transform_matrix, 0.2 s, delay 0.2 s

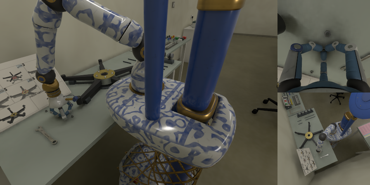R 429 250 779, 1 0 -100, -15 99 0, 9, tips 0 -12 132, 11 6 132, -11 6 132. Base. Camera -230 452 1296, 49 -66 -56, -82 -58 -3
matrix: -0.989 -0.150 0.008 0.429 -0.150 0.989 -0.002 0.250 -0.007 -0.003 -1.000 0.779; gripper: 0.009; thumb: 0.000 -0.012 0.132; index: 0.011 0.006 0.132; middle: -0.011 0.006 0.132
base: 0.000 0.000 0.000

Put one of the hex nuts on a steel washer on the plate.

matrix: -0.987 -0.159 0.008 0.429 -0.159 0.987 -0.002 0.251 -0.008 -0.003 -1.000 0.787; gripper: 0.000; thumb: 0.000 -0.009 0.130; index: 0.007 0.004 0.129; middle: -0.007 0.004 0.129
